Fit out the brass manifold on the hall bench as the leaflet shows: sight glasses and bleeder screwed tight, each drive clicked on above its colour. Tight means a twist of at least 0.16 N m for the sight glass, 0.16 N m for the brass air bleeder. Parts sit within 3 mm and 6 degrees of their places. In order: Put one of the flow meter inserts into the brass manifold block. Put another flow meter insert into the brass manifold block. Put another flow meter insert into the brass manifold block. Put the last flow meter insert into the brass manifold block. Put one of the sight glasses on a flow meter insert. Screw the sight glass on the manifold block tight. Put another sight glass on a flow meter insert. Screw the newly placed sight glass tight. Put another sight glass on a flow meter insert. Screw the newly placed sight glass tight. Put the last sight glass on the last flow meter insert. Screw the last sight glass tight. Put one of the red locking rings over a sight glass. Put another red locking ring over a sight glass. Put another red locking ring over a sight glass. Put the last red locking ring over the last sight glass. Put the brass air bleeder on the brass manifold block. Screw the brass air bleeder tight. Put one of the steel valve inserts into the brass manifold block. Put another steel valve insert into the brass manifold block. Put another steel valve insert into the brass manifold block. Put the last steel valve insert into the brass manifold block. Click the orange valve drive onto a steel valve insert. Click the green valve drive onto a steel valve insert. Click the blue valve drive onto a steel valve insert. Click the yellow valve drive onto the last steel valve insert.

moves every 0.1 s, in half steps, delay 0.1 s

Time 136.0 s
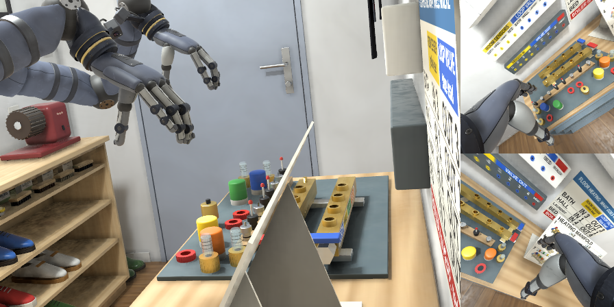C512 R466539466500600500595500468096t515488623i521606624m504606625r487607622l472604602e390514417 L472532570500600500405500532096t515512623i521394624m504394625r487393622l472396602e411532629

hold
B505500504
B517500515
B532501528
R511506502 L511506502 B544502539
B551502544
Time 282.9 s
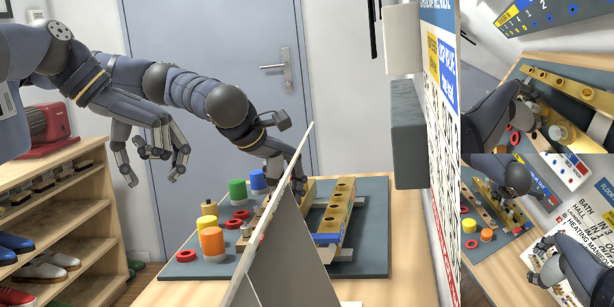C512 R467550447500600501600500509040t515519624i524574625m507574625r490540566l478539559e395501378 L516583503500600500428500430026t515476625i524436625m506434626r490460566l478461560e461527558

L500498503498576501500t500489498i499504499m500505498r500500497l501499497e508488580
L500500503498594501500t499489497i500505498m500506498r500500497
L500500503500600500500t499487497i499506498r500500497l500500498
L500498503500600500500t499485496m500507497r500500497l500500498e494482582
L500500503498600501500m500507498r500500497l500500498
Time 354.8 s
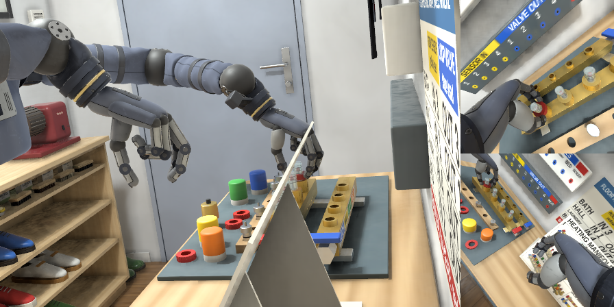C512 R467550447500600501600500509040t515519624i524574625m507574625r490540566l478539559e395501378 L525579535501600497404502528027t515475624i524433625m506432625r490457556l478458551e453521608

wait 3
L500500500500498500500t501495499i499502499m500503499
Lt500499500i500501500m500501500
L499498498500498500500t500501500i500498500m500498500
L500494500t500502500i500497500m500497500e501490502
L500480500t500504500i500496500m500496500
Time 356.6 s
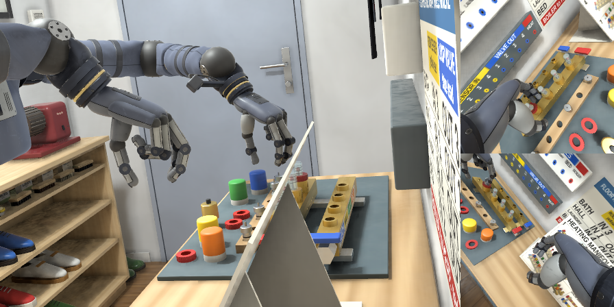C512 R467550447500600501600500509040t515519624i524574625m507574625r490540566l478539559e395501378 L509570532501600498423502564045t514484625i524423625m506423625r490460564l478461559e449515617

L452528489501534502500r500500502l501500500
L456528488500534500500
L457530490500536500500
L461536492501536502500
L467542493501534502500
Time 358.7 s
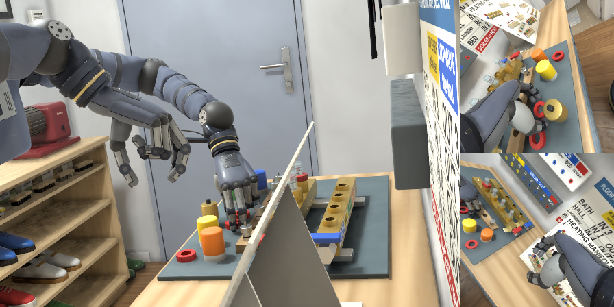C512 R467550447500600501600500509040t515519624i524574625m507574625r490540566l478539559e395501378 L489597527500600500476500597046t515484625i524423625m506423625r490460566l479461559e447527616

L498504501
Lt500495500i500504500m500504500
Lt500487500i500512500m500512500
Li500512500
Lt501495499i500501500m501500500
Lt501490498i499502499m500502499r500500499l500500499
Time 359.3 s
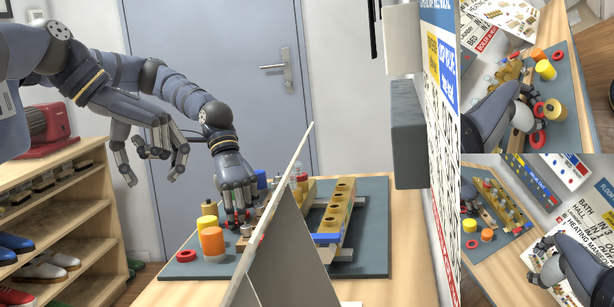C512 R466550447500600501600499509040t515519624i524574625m507574625r490540566l478539559e395500378 L489597527500600500476500597032t514480625i524433625m506433625r490460566l479461559e447526616

Lt502485497i499505499m500505499r500500497l500500497
Lt502481496i499508499m500508498
L499502498r500500497l501500497
L498498497t501483496m500506498r500500497
L500484497500496500500i499507498l501499498
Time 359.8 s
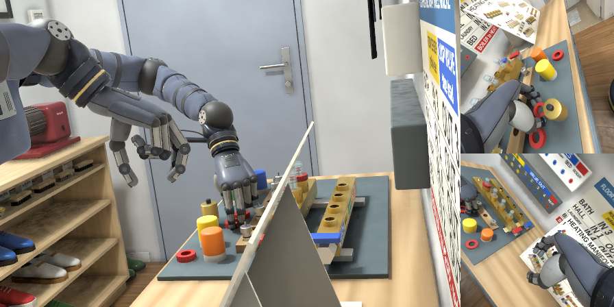C512 R467550447500600501600500509040t515519624i524574625m507574625r490540566l478539559e395501378 L489597527500600500476500597027t515476624i524434625m506434625r490460563l479461556e447527616

R500500500 L503468498500490500500t501486497i499506498m500506498r500500497l500499498
L513446498500480500500t501489498i499505498m500505498l500500498
L525428496500472500500r500499497l500500498
L541422491500466500500t501488497l500499498
L552428489500464500500t500488498
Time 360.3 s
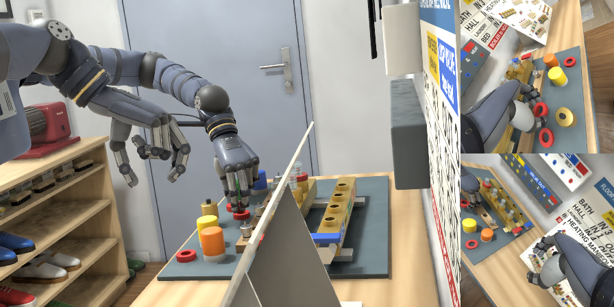C512 R467550447500600501600500509040t515519624i524574625m507574625r490540566l478539559e395501378 L492586526500600500463500593027t515476625i524434625m507434625r490460559l479460553e447522617

L558432484500464500500r500499499l500499499
L562438483500464500500e529468465
L570444482500464500500
L572452483500466500500r499499499
L566474485500470500500
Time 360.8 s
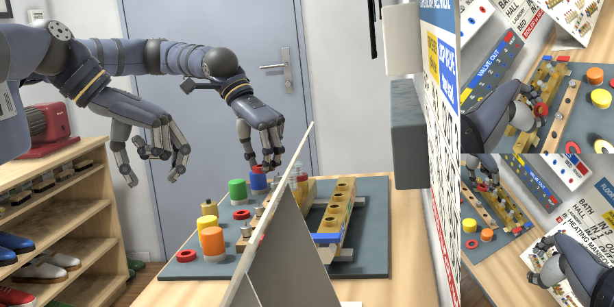C512 R467550447500600501600500509040t515519624i524574625m507574625r490540566l478539559e395501378 L509568522500600500433500574027t515476625i524434625m507434625r490459557l478459551e454514610

L556496488502474499500t501486497i499506499m499506498r500499499
L532516493502484499500t501485496i499507498r500499499
L510526497499492498500t501484496m500507497
L500520503t501487497i499506499m500506498
Lt500490498i499505499m500505498
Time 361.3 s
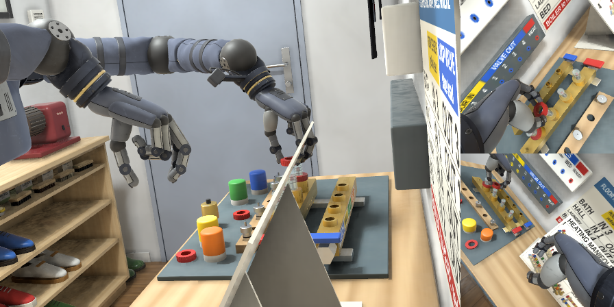C512 R467550447500600501600500509040t515519624i524574625m507574625r490540566l478539559e395501378 L521568519499600500420500559027t515475625i524434625m506433625r490457556l478459551e458514602

hold
L499500498
hold
hold
hold
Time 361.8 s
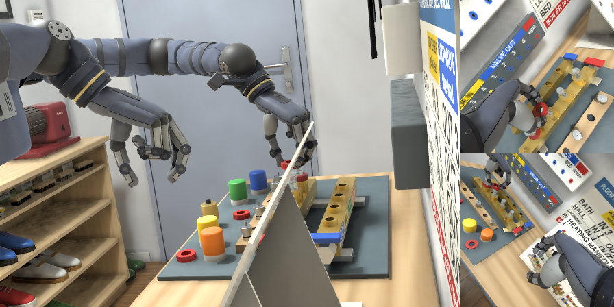C512 R467550447500600501600500509040t515519624i524574625m507574625r490540566l478539559e395501378 L520569519500600500419500559027t515476625i523433625m506433625r490457556l478459551e458515602

L500502500
L500508497
L500516497
L500524500
L500532500e499510498
L498536501e499510498
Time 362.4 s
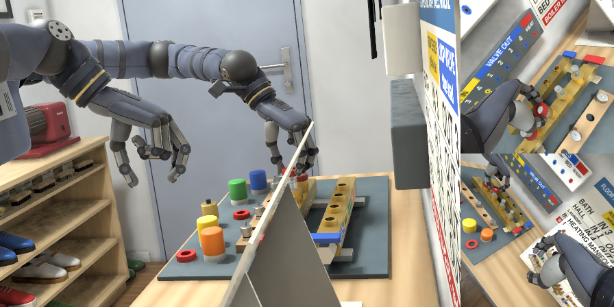C512 R467550447500600501600500509040t515519624i524574625m507574625r490540566l478539559e395501378 L521573519500600500419500559027t515476625i523434625m506433625r490457556l478459551e458516601

L497532500
L497526500
L499514498
hold
hold
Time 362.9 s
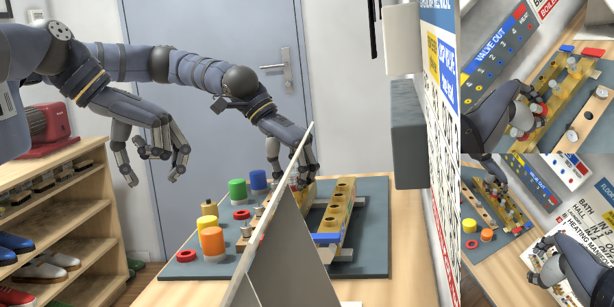C512 R467550447500600501600500509040t515519624i524574625m507574625r490540566l478539559e395501378 L520580519500600500419500559027t514476625i523434625m506433625r490457556l478459551e458519601

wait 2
L500500500t500495499i500503499m500503499
L500500500500498500500t501500500i500500501m500501500
L500498500t500501500i500498500m500498500
L500494500t500502500i500497500m500497500
L500482500t500503500i500496500m500496500
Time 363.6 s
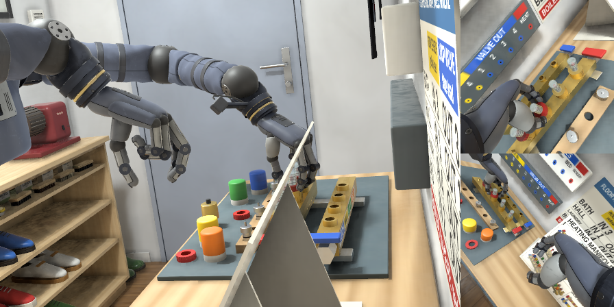C512 R467550447500600501600500509040t515519624i524574625m507574625r490540566l478539559e395501378 L520580519500600500419500559030t515477625i524432626m506432625r490457556l478459551e458519601

L498468501502506499500t500507500i500492500m500493500r500501502l500501502
L489454508502518499500i500493500m500493500r500503503l500501504
L476448518500528500500r500502506l500501503
L462462529498534501500t501501500r500501504l501501505
L449482539498536501500i500499500
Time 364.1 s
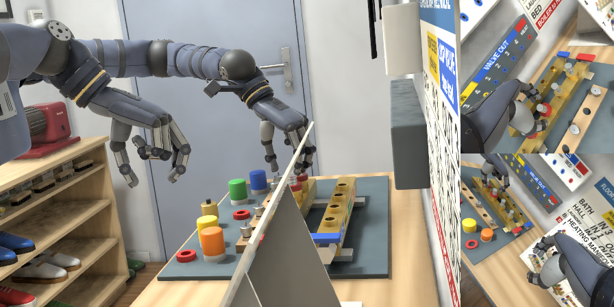C512 R467550447500600501600500509040t515519624i524574625m507574625r490540566l478539559e395501378 L518570521501600500427500568045t514484625i524424626m506423625r490460560l478460554e456515605

L445504544500538500500r500500502l501501504
L447518545501538502500r500500502l500500502e468506547
L449530541501536502500r500500502e470508540
L451540537500536500500r500500502e471514535
L455548534498538501500r500500502
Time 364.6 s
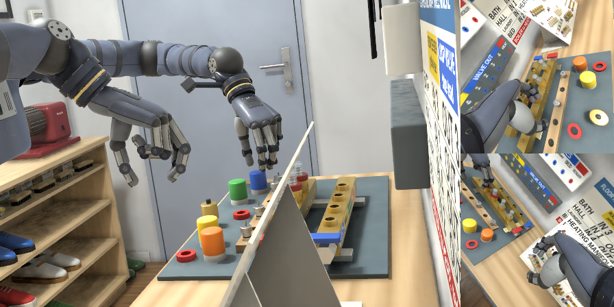C512 R467550447500600501600500509040t515519624i524574625m507574625r490540566l478539559e395501378 L504571532501600500455500589046t515484625i524423626m506423625r490460564l478461559e448516618

L461552532500536503500
L467560525501536502500
L476560518500534500500
L488550507500524500500
L496534501500512500500
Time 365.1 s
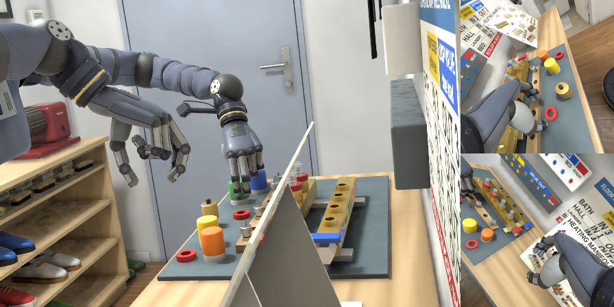C512 R467550447500600501600500509040t515519624i524574625m507574625r490540566l478539559e395500378 L494586540500600500488500599046t515484625i524423626m506423625r490460566l478461559e443523623

L500516500500506500500
L500504500
hold
hold
hold
L500512500
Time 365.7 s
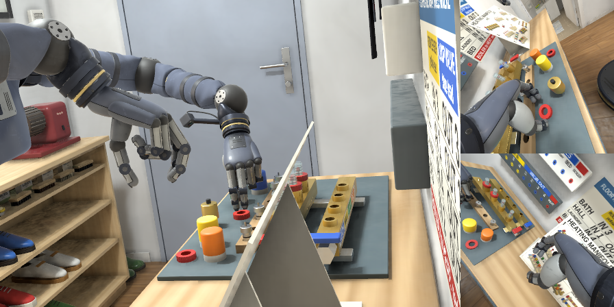C512 R467550447500600501600500509040t515519624i524574625m507574625r490540566l478539559e395500378 L493591540500600500494500600046t515484625i524423626m506423625r490460566l478461559e443526621

L498524501
L498530501
L500528500
L500518500
L501508502
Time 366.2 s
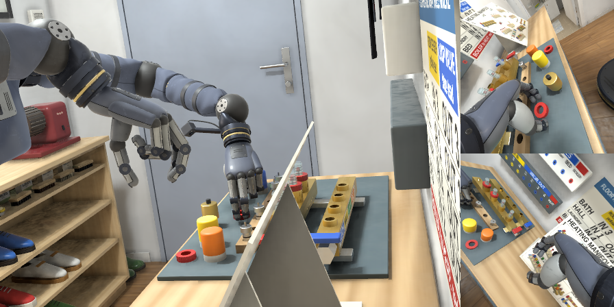C512 R467550447500600501600500509040t515519624i524574625m507574625r490540566l478539559e395500378 L493597540500600500494500600046t515484625i524423626m506423625r490460566l478461559e443528620

hold
Lt499491500i500509500m500508500
Lt499488500i500512500m500512500
Lt499487499i500512499m500512500
Lt499492499i500506500m500505500
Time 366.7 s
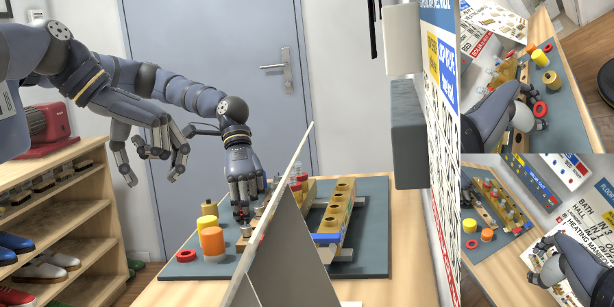C512 R467550447500600501600500509040t515519624i524574625m507574625r490540566l478539559e395500378 L493597540500600500494500600036t516481625i524430626m506430625r490460566l478461559e443529620

Lt500496499i500501500m500500499
L500504497t500490498i499502499m500502499r500500499l501500499
Lt501484496i499505498m500504498r500500497l501500497
Lt501482496i499506498m500506498
Lr500500497l501500497
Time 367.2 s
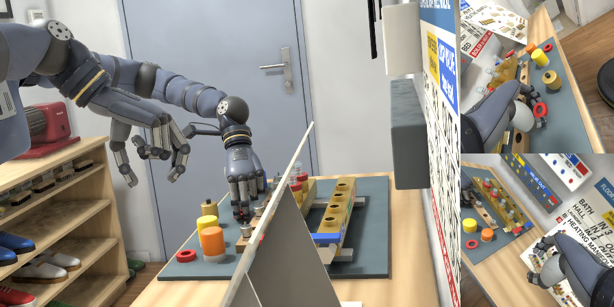C512 R467550447500600501600500509040t515519624i524574625m507574625r490540566l478539559e395501378 L493597540500600500494500600027t515477624i523435625m506434625r490460564l479461557e443529620

L500500497i499507499r500500497
L500492497500498500500m500506498l500500498
L502478496500492500500t501487497i499506498r500500497l500500498e502482506
L509462488500484500500t501490498i499505498m500505498l500500498
L515446474500474500500r500499497l500499498
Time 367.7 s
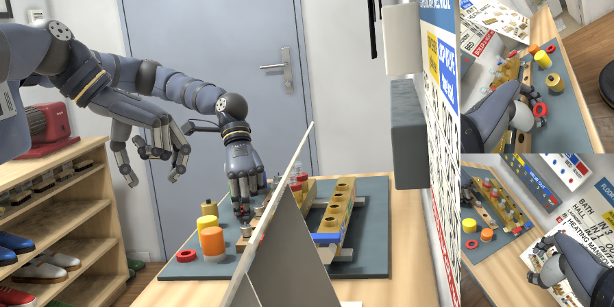C512 R467550447500600501600500509040t515519624i524574625m507574625r490540566l478539559e395501378 L494594539500600500490500599027t515476624i524435625m506434625r490460559l479460554e443527620

L521438459500466500500l500499498
L528436451500464500500t501489498
L531442449500464500500r500499499l500499499
L533448445500464500500
L534452442499462498500e535472456
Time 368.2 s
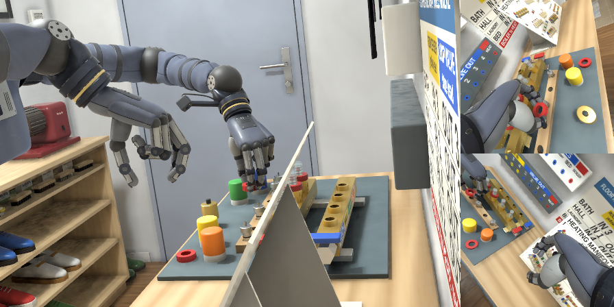C512 R467550447500600501600500509040t515519624i524574625m507574625r490540566l478539559e395501378 L501578527500600500459500591027t515476625i523435625m506434625r490459557l478459552e449520616

L535454441499462498500i500505499r499498499
L537456439500462500500
L541460439500462500500t501487497i499506498m500506498
L540470440500466500500t501488498i499505499
L535484446500470500500
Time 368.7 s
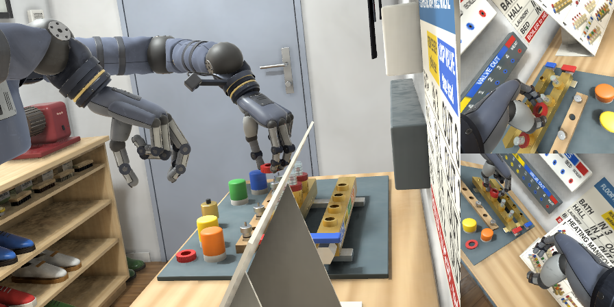C512 R467550447500600501600500509040t515519624i524574625m507574625r490540566l478539559e395500378 L511566510500600500429500571027t515476624i524435625m507434625r490457556l478459551e458514602

L524502462500476500500t502487497i499506499
L512520483500486497500t502485497i499507498m499507498
L503522498t501487497i499506498m499506498
L498512501t501490498i499505499m500505499
L498502501500500500500
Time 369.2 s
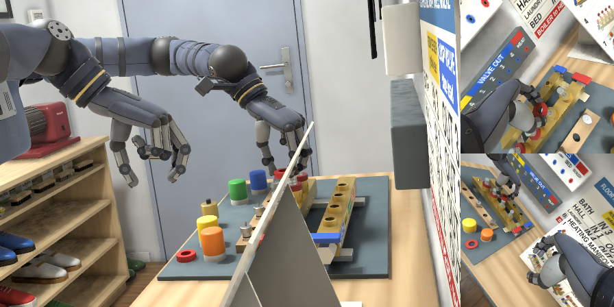C512 R467550447500600501600500509040t515519624i524574625m507574625r490540566l478539559e395500378 L516569504500600500420500560026t515476625i524435625m506434625r490457556l478459551e462514591

hold
Lm500506498
hold
hold
hold
L499504498499500498500
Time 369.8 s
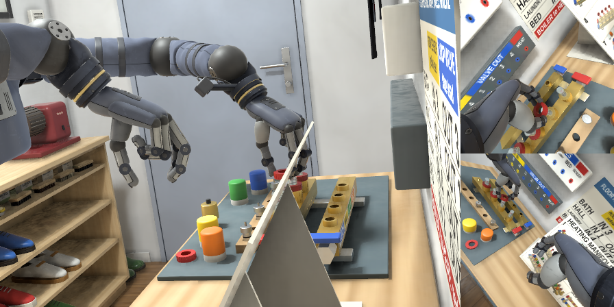C512 R467550447500600501600500509040t515519624i524574625m507574625r490540566l478539559e395500378 L516569504500600500420500560027t516476625i524435626m506434625r490457556l478459551e462515591

L498508497496500495500
L499514498e500502503
L500522500
L500530500
L500536500
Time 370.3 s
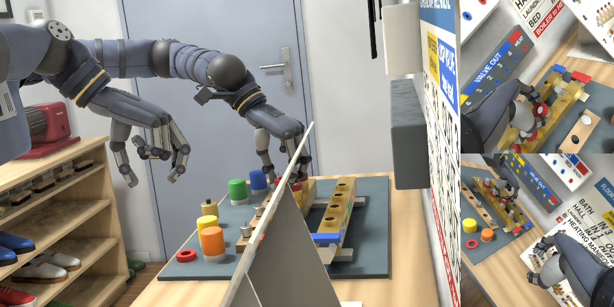C512 R467550447500600501600500509040t515519624i524574625m507574625r490540566l478539559e395501378 L516573503502600499420503559027t516476625i524435626m506434625r490457556l478459551e461516591

L498534501
L498526501
L500516500
hold
hold
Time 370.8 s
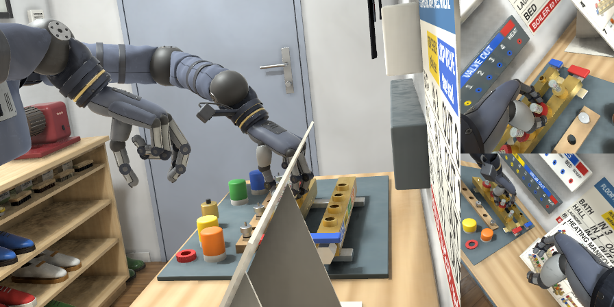C512 R467550447500600501600500509040t515519624i524574625m507574625r490540566l478539559e395501378 L516580503502600499420503559027t516476625i524435626m506434625r490457556l478459551e461520591

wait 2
R500492503500506500500 L500500500500498500500t500495499i500503499m500503499
R498486511498512501500 Lt500501500i500501500m500501500
R500492530498518501500 L499498498500498500500t500501500i500498500m500498500
R502504549500526500500t500499500i500501500m500501500 L500494500t500502500i500497500m500497500
R502518556500532500500 L501480502t500503500i500496500m500496500
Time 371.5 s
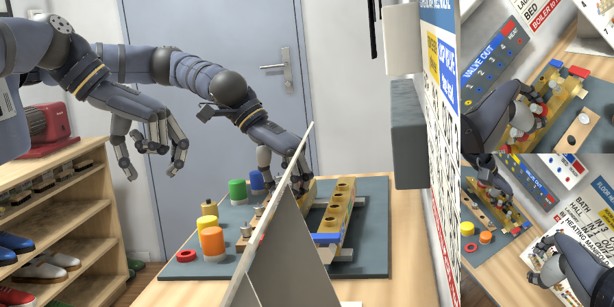C512 R466548450500600500600500501040t515519624i524574625m507574625r490540566l478539559e400500380 L516579503502600499419503558029t515478625i524434626m506433626r490457556l478459551e461520590

R502526556499534498500 L500464507t500507500i500490500m500492500r500501502l500501502
R501532554499536498500 L495442524t500505500i500490500m500492500r500503503l500501504
R498534554500536500500t500499500i500501500m500501500e587506565 L490424543i500494500r500502506l500501503e491456544
R498536554500534500500 L485424566r500501504l501502503e483452560
R500536553500534500500t500498500i500502500m500502500 L482438582501502502500l501502503
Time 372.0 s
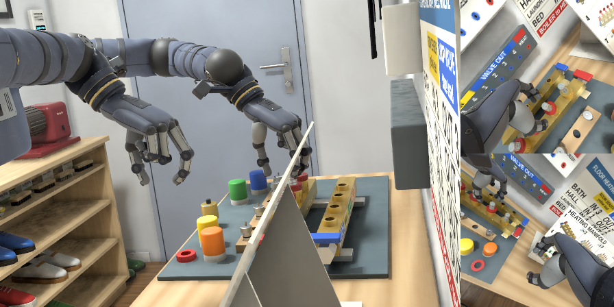C512 R467556465500600500595500469042t515518624i524575625m507576625r490540566l478539559e424500394 L515567508503600499419503558046t515484625i524423626m507423626r490460560l478460555e460513596

R499540551501536502500e565520576 L480452593r500500502l501501503
R499540548500536500500t500499500e560500582 L481458600r500500502
R499544546500534500500 L479464601t500499500r500500502l501500502
R500546543500534500500e546488583 L478468600501500502500r500500502e469492541
R500548540500534500500e541474587 L478474600r500500502e441492568
